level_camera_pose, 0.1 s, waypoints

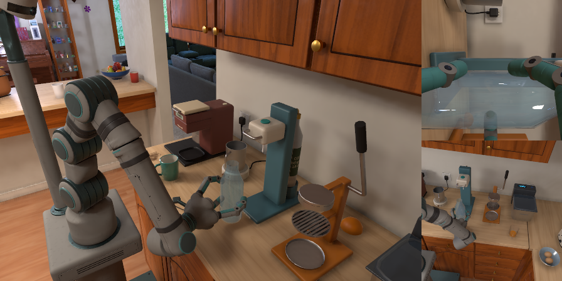R 48 594 781, 64 0 77, 38 -87 -32, 81, tips 0 -47 177, 36 14 176, -58 31 179. Camera 1626, 0 45 89, 100 1 0
R512648445564500577538413468081t500500500i500500500m500500500

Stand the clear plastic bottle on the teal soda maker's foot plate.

R513648446564500577538413468068t500509498i483499495m528486494
